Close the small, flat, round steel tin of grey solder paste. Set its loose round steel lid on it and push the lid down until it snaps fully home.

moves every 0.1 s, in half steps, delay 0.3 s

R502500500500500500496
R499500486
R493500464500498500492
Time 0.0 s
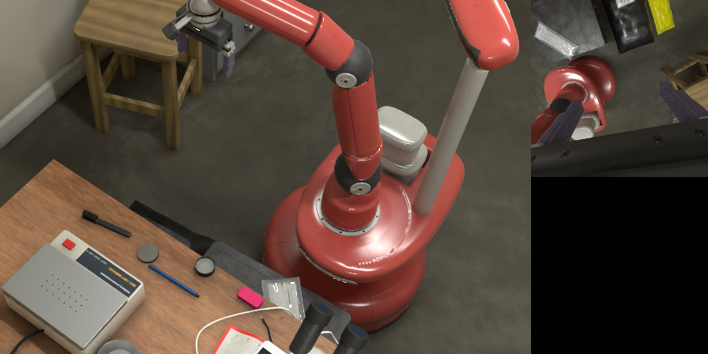C554 R478817549500600500418500557110e552802538

R486504439498496500500
R480510415498494502491
R477512401498494502500
R478514397498496500492
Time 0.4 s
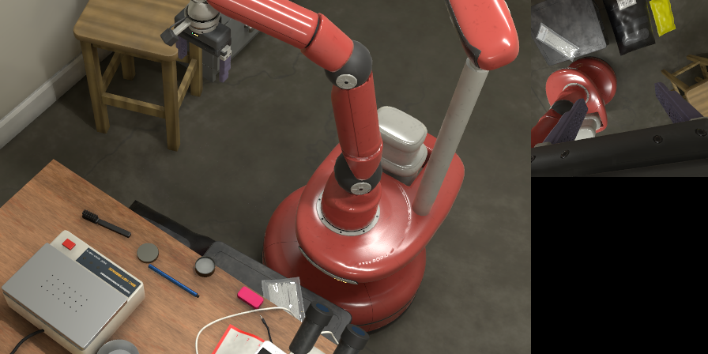C554 R476818541500600500417500556098e551802537

R479518399496496500500
R479518399496494502491
R479518399498494502500
R477518403498494502492
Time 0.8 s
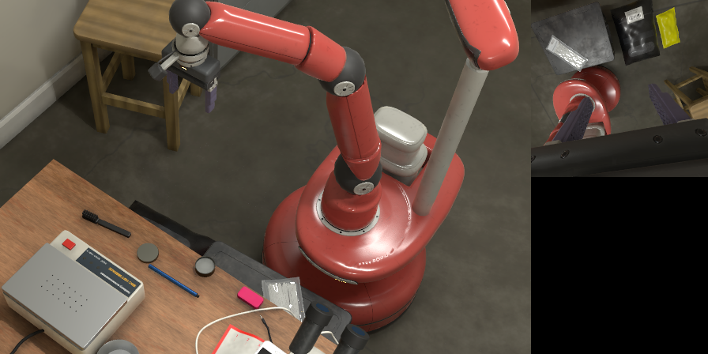C554 R471821519500600498415500553081e547803532

R477522403496494502500
R477526403496494500496
R479526401496494500500
R481526403498496502500
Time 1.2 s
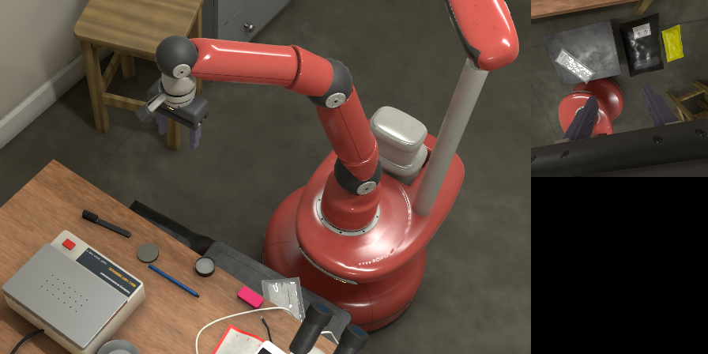C554 R465826494498600497412500548060e540806525

R483524411498496502500
R482524419496494502500
R483524427496494502500
R487522435498494500500
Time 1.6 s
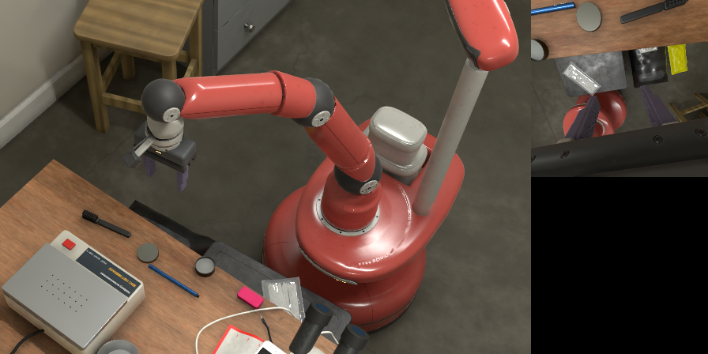C554 R460833473498600495411500545060e531812516

R490522443498494500500
R490522451496496502500
R493520460496496502500
R496516470
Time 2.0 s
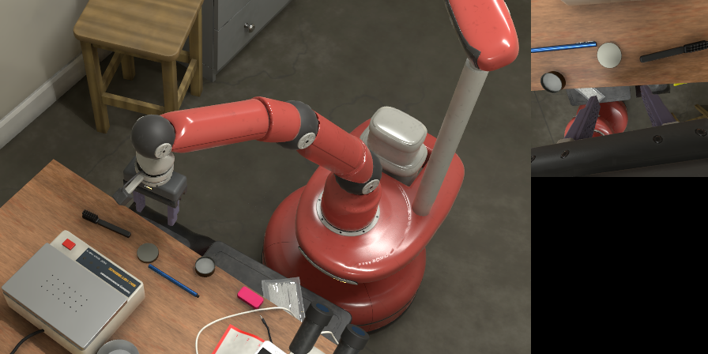C554 R457838459497600494409500541060e523819507

R497512480498498500500
R497508486
R500504494
hold
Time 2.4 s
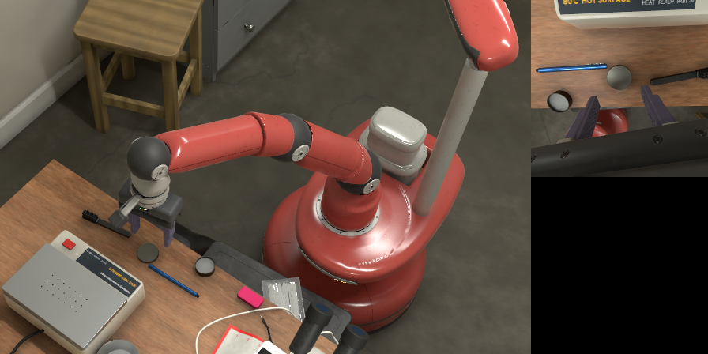C554 R456842453497600492408500539060e521822503

R502498502
hold
hold
hold
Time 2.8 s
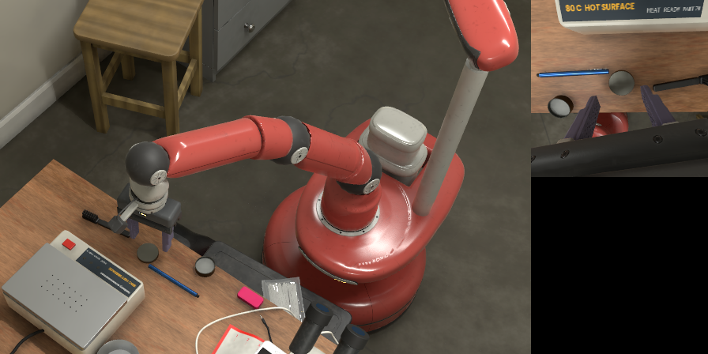C554 R456842452497600492408500539060e521822503

hold
R502498502
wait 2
R496508496502500500500
R491520491504500500500
R491530489506500498500
R494530494506500498500
R496528498506500498500
R500522502
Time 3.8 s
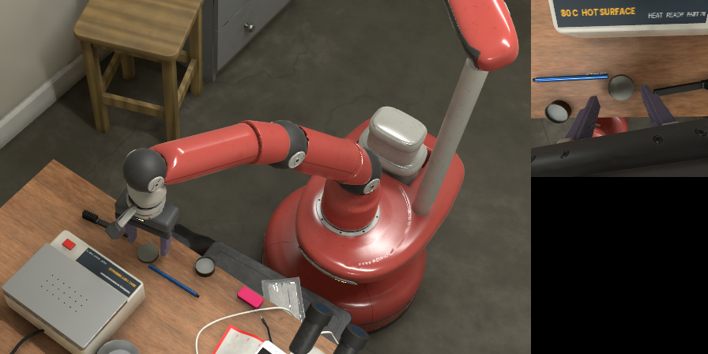C554 R454847450498600495408500539060e519825500

R500516502502500500500
R502506502
R502504500
hold
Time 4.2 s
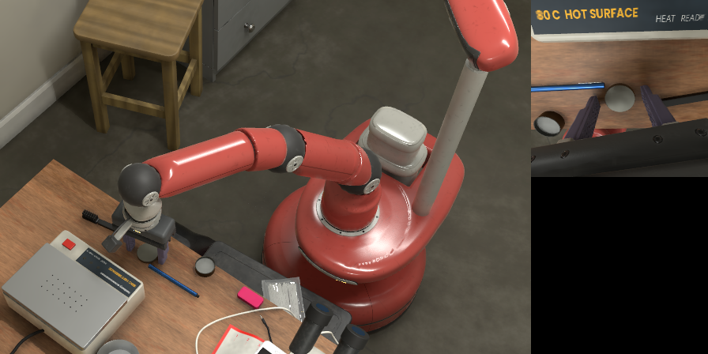C554 R453851450499600498408500539060e519825500

hold
R500498500500500500460
R500498500500500500460
R502500502500500500460
R502500502500500500460
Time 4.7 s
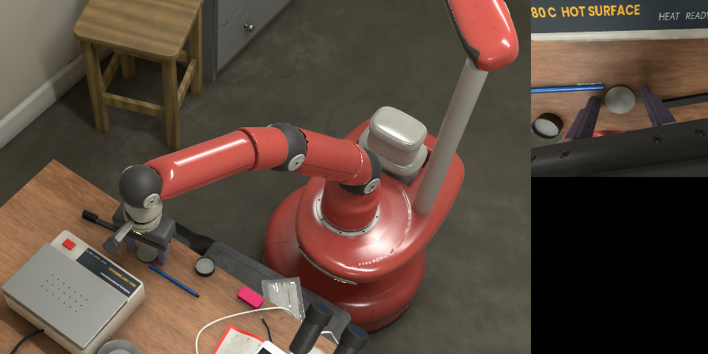C554 R453852450499600498408500539060e519825500

R500498502500500500490
R500498502500500500490
R502498502500500500490
hold
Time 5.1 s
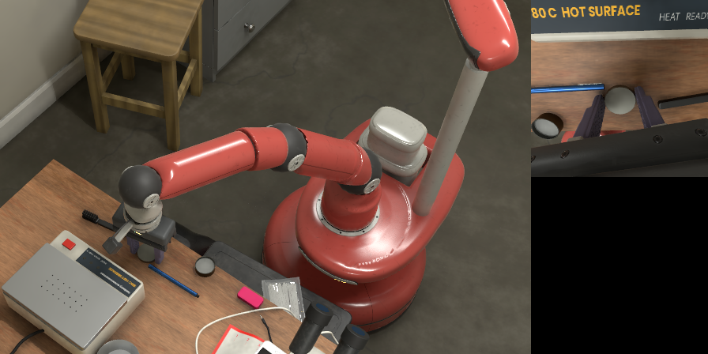C554 R453852450499600498408500539044e519825500

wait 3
R504488502
R510474501498500500500
R524466496494504502500
R542462493492510507500
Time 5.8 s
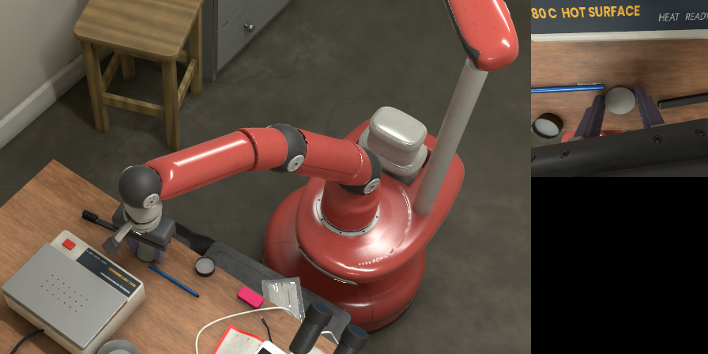C554 R454851450499600498408500539044e519825500

R560464492487514509500
R570470491483518509500
R569482489483520509500
R563492489483520509500
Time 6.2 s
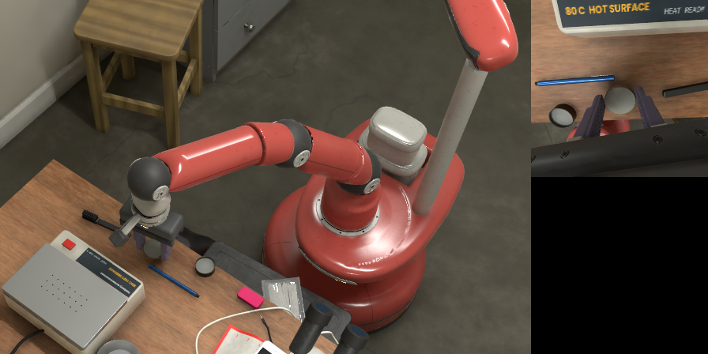C554 R460844449496600494410499544044e529817504

R556498492483520511500
R548498495485518511500
R538502495486514507500
R528504498488512505500
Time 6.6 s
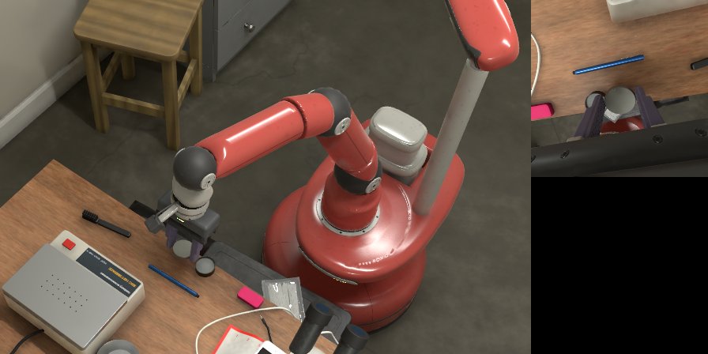C554 R476842446485597481419499559044e547806515

R522504498
R516502499
R506502502
hold
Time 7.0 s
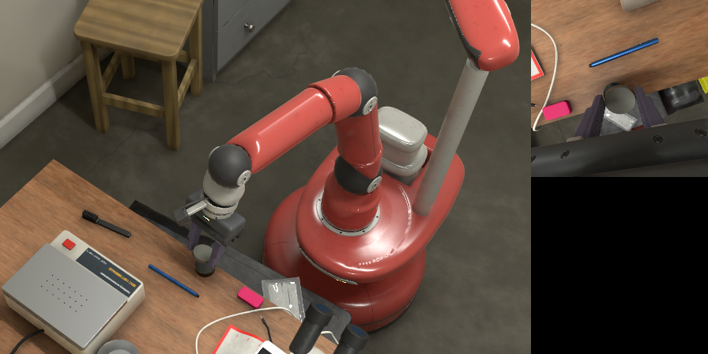C554 R483842445478594475424500565044e555803521

hold
hold
hold
hold
hold
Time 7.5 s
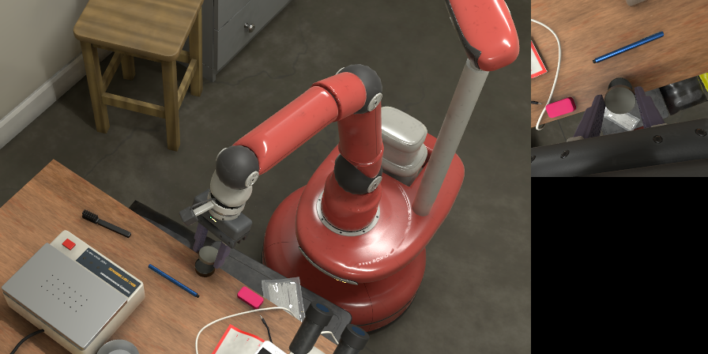C554 R484843445479594475424500565044e556802522

R498500502
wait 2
R500498502
hold
R500508498
R498516496
R498518496
R498514500
R496508500
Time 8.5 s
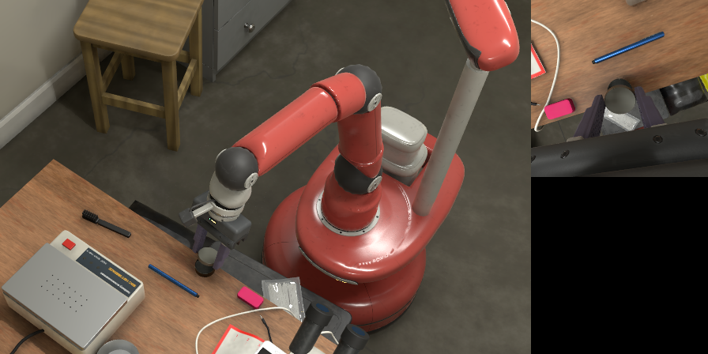C554 R483845444479594475424500565044e555803521

R496504498
R496502496
R496500494
R494500494504500498500
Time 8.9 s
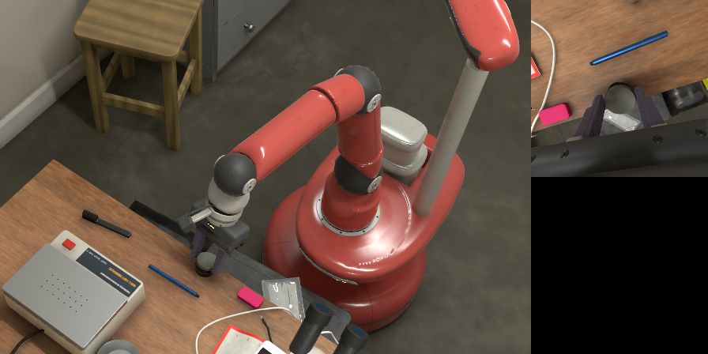C554 R482847444479594475424500565044e555803521

R494500496510500493500
R496502496515500487500
R496504496521500480500
R496506496523500480500
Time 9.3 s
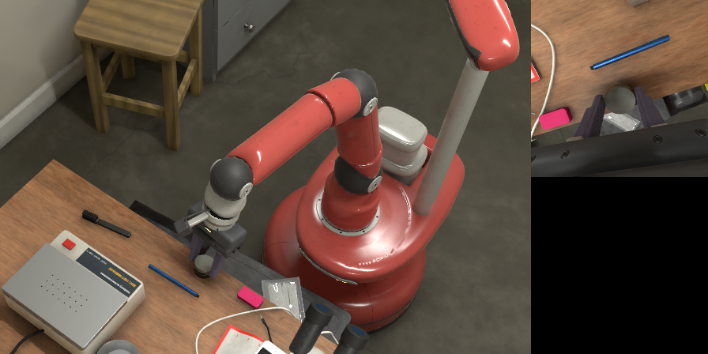C554 R481848442481596479424500565044e552804518

R496506496521500482500
R498506496515500487500
R496508498509500491500
hold
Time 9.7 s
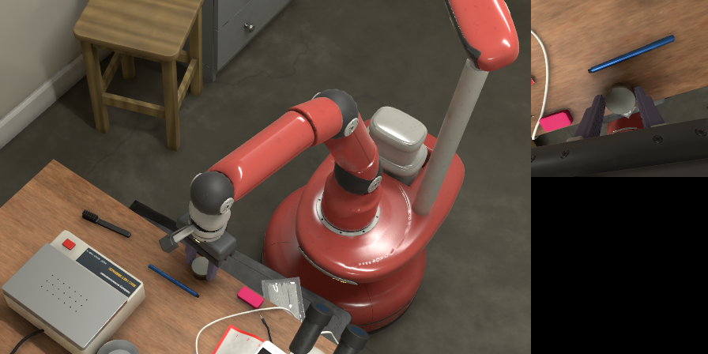C554 R480848441495600494424500565044e542810507

R496510498
hold
hold
R498504502494500504500
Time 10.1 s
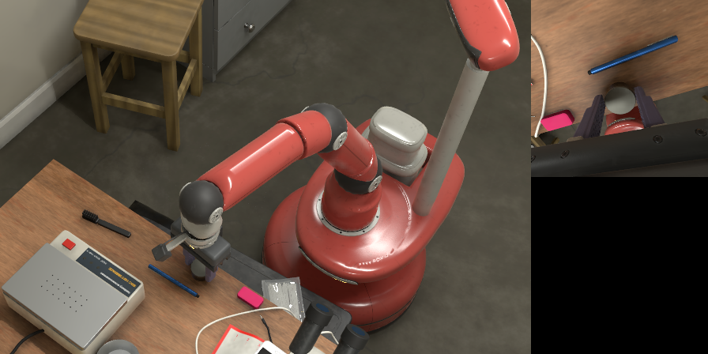C554 R480848441498600498424500565044e538812504

R500498502487500511500
R502496506479500518500
R505494508475498520500
R504494506475490518500
R502494502479480516500
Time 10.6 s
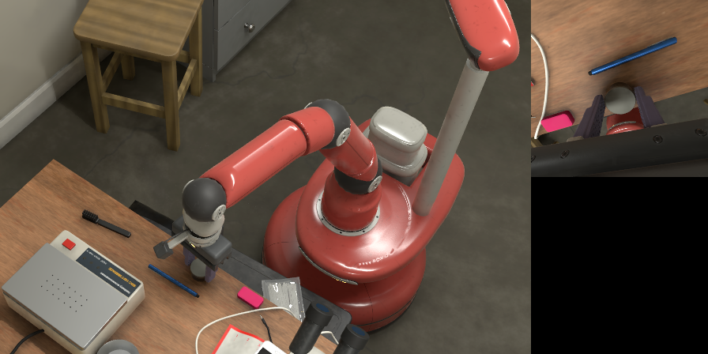C554 R480848441493599492424500565044e544808509

R500496500487474509500
R500496500494474504500
R498498498
R496500496502496498500
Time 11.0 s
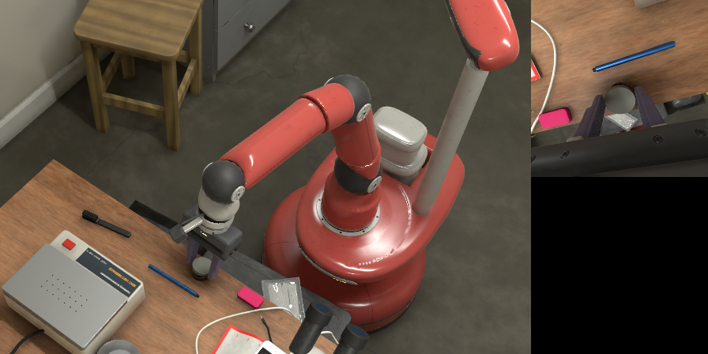C554 R481848441483595475418500557044e551804518

R496502494506498496500
R496502494510500495500
R498502496516500493500
R498504496523500488500
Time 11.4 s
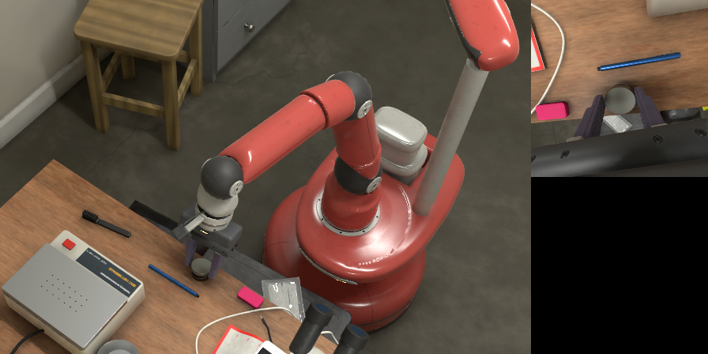C554 R480848440486595474413500549044e549805517

R496506494525500486500
R498506494523500486500
R498506498517500491500
R498506500512500493500
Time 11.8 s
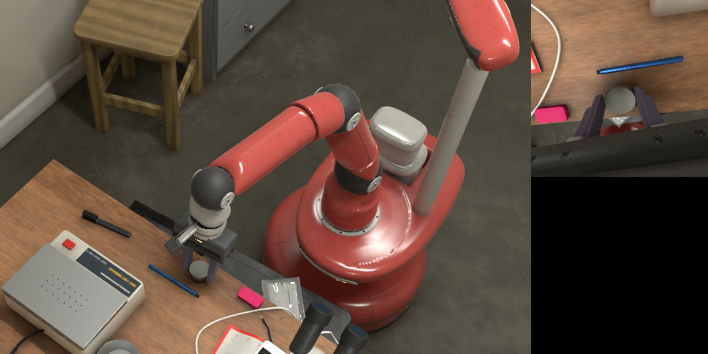C554 R479849439493599489413500549044e541810507

R498504500
hold
hold
R500508502
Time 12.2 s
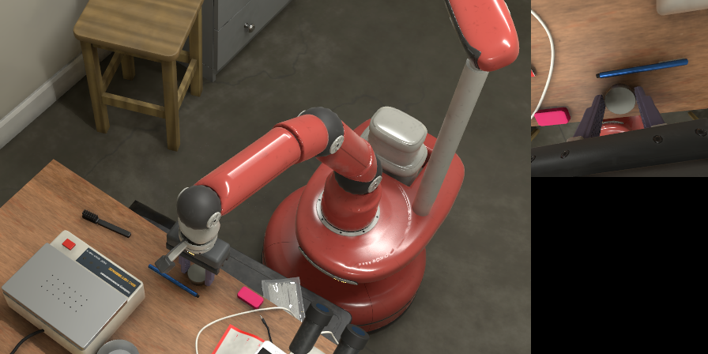C554 R479849438499600498413500548044e536814501

R498512502
R498516502
R498516500
R498516500
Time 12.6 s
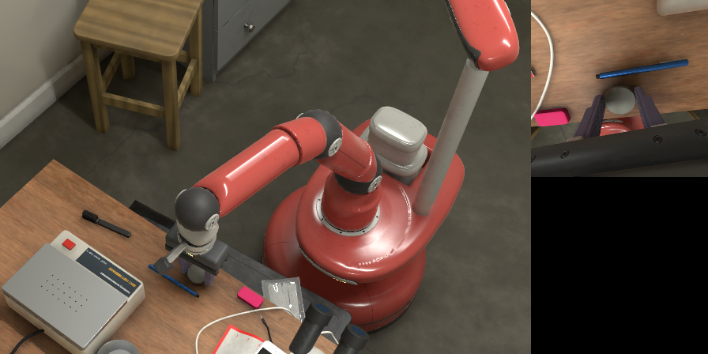C554 R479849438499600498413500548044e536814501

R498518500
hold
hold
hold
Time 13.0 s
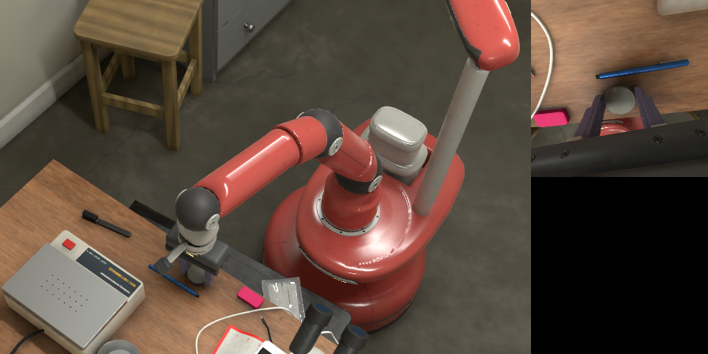C554 R479850438499600498412500548044e536814501

R498508500
R500502500500500500514
R500502502500500500512
R500502502
hold
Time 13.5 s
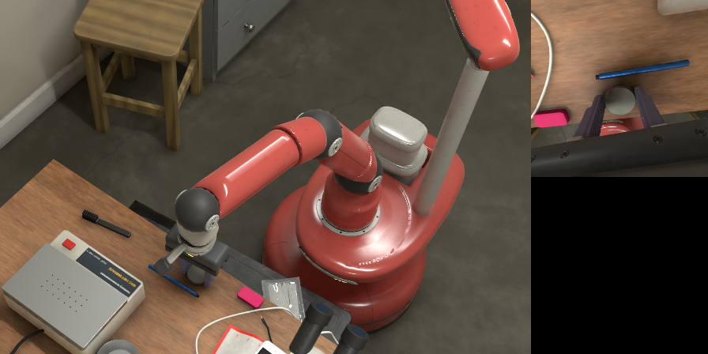C554 R479850438499600498412500548046e536814501

R500494502498502500505
R500484504
R502468506500500500511
R505452510
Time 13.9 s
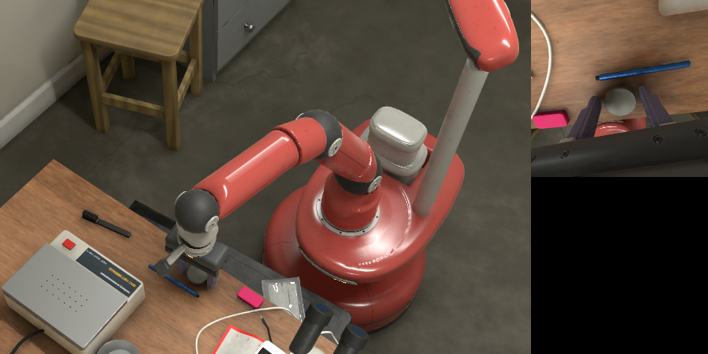C554 R479850438499600498413500549061e536814501

R507442516
R509444517
R509454517
R507468514
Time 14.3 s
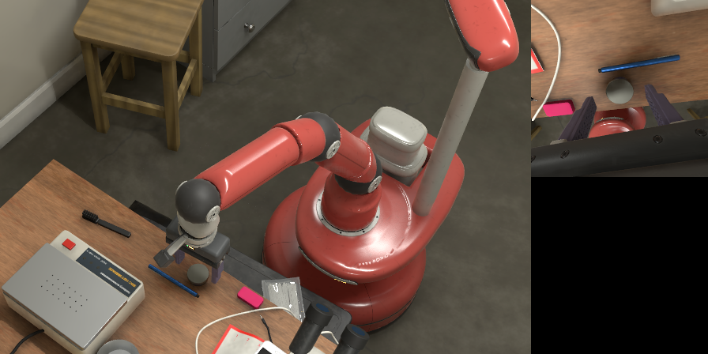C554 R480839440499600498413500549071e535815500

R505480512500500500504
R502490506
R500496504500500500497
hold
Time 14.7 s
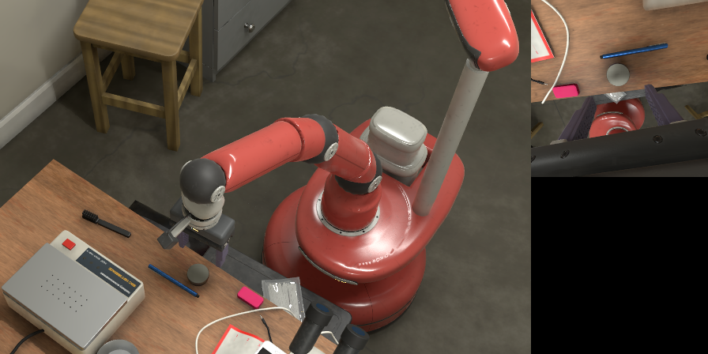C554 R481833442499600498413500549075e534816500

hold
hold
hold
hold
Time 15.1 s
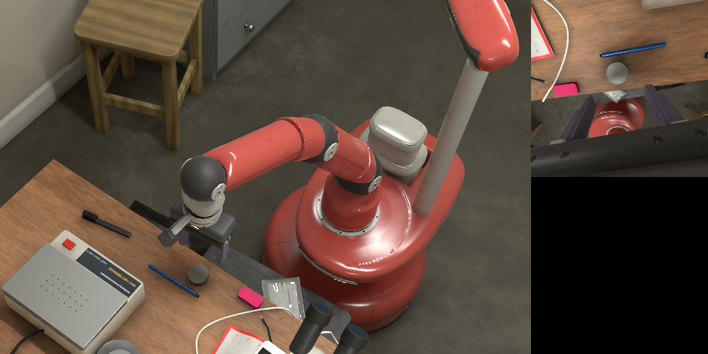C554 R481833442499600498413500549072e534816500

hold
hold
hold
hold
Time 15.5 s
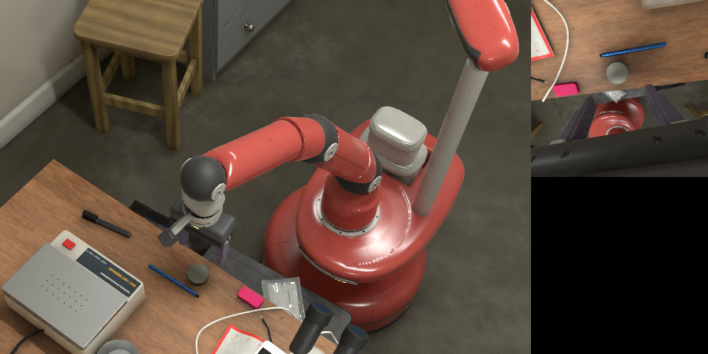C554 R481833442499600498413500549072e534816500

hold
hold
hold
hold
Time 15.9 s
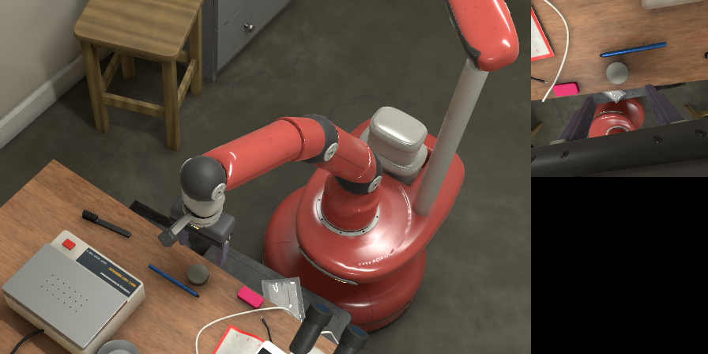C554 R481833442499600498413500549072e534816500

done
